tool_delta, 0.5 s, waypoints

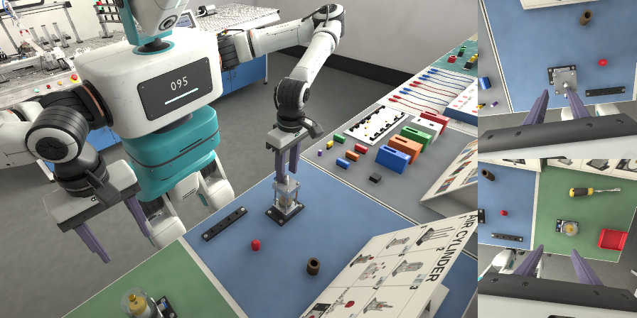R -256 451 298, 0 100 0, -76 0 -65, 71. L 102 551 574, -1 100 1, -74 0 -67, 45. Base. Camera 684, -4 65 76, 100 7 0

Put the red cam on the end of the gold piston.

R500500500500500500500 L499500475500500499501 B500500500
